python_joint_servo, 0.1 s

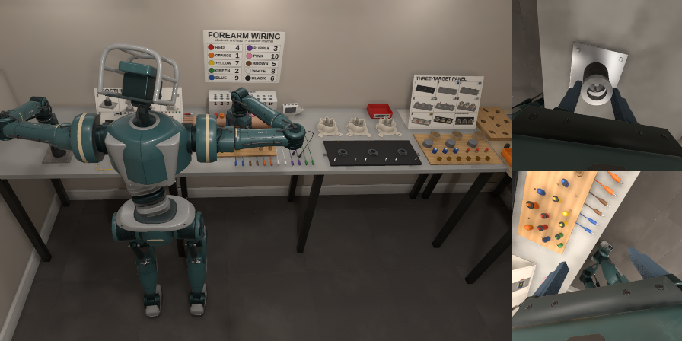R joints 102 91 -95 136 -86 95 -90, 290 -343 1023, 0 0 -100, -71 -70 0, 110. L joints 91 81 -110 85 -88 71 -86, 404 533 895, 1 0 -100, 100 -1 1, 52. Torso joints 429. Base. Camera -1033 -260 2120, 70 -9 -71, -7 -100 6
right.servo_j([1.775, 1.591, -1.662, 2.369, -1.494, 1.654, -1.568])
right.gripper.move(0.110)
left.servo_j([1.597, 1.412, -1.925, 1.488, -1.540, 1.237, -1.510])
left.gripper.move(0.052)
torso.move(0.429)
base.move(0.000, 0.000, 0.000)

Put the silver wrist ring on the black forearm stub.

left.servo_j([1.590, 1.414, -1.927, 1.489, -1.541, 1.228, -1.509])
left.gripper.move(0.043)
